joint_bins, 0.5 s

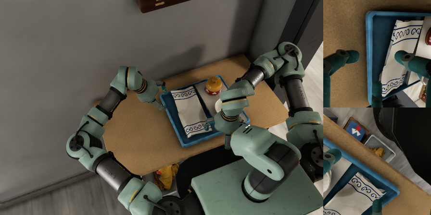R joints 96 24 -78 142 -114 117 160, 279 -84 115, -1 0 -100, -17 99 0, 118, tips 0 -67 147, 58 33 147, -58 33 147. L joints 80 34 -69 94 -112 97 -30, 534 77 96, 1 -47 -88, 53 -74 41, 61, tips 0 39 146, 33 -19 147, -33 -19 146. Torso joints 255. Base. Camera -74 246 1006, 53 -15 -84, -35 -94 -5

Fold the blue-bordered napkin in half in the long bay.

128 128 128 128 128 128 128 212 128 128 128 128 128 128 128 128 128 133 104 122 95 118 138 164 145 128 133 128 132 125 128 124 126 128 128 128 128 128
